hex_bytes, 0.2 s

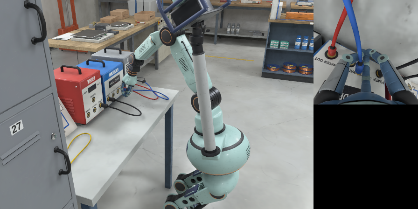R -209 777 1712, -32 94 10, -31 0 -95, 0, tips 0 -7 149, 6 4 150, -6 5 150. Base. Camera 1696, -1 45 89, 100 1 0

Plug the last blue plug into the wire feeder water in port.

8AB8958347A182F6ACD2D8008DF74E6CF7476E89297506EB800800800
